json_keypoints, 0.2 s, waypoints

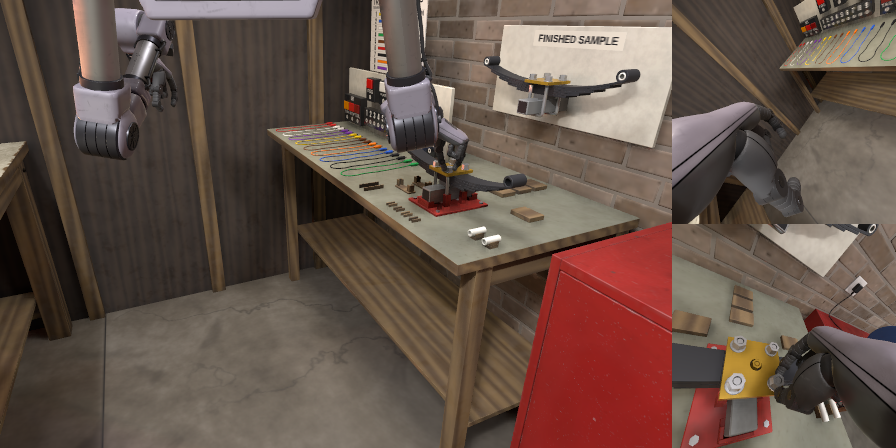R 409 -458 985, 2 -1 -100, -14 -99 0, 4, tips 11 33 123, 22 61 125, 5 44 63, -12 42 56, -28 39 51. L 441 299 1143, 0 0 -100, -100 1 0, 38, tips 15 -10 115, 24 -82 117, 5 -43 74, -11 -40 66, -27 -38 59. Base. Camera -770 -140 1353, 91 -1 -41, -1 -100 -1
{"right": {"points": [406.6, -456.8, 1104.9, 410.7, -445.6, 984.9, 407.4, -469.7, 985.0], "thumb": [11.0, 33.3, 123.3], "index": [21.7, 60.8, 125.2], "middle": [5.0, 44.4, 63.2], "ring": [-11.7, 42.3, 56.2], "little": [-27.6, 39.4, 51.5]}, "left": {"points": [440.5, 299.2, 1263.1, 411.7, 299.5, 1143.1, 469.6, 299.1, 1143.1], "thumb": [15.5, -10.0, 114.9], "index": [24.0, -82.4, 116.7], "middle": [5.0, -43.3, 73.9], "ring": [-11.3, -40.1, 65.8], "little": [-27.1, -37.9, 59.0]}, "base": [0.0, 0.0, 0.000]}

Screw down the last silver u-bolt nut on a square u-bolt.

{"right": {"points": [408.6, -455.9, 1105.3, 412.6, -444.8, 985.2, 409.4, -468.7, 985.3], "thumb": [12.3, 32.4, 123.2], "index": [21.6, 60.3, 123.9], "ring": [-11.5, 41.6, 56.7], "little": [-27.2, 38.7, 51.7]}, "left": {"points": [440.9, 299.5, 1263.4, 412.2, 299.7, 1143.4, 469.8, 299.3, 1143.4], "thumb": [15.5, -9.9, 114.9], "index": [23.7, -82.4, 116.7], "middle": [5.0, -43.1, 74.0], "ring": [-11.4, -40.0, 65.9], "little": [-27.4, -37.8, 58.8]}, "base": [-0.1, -0.2, 0.000]}
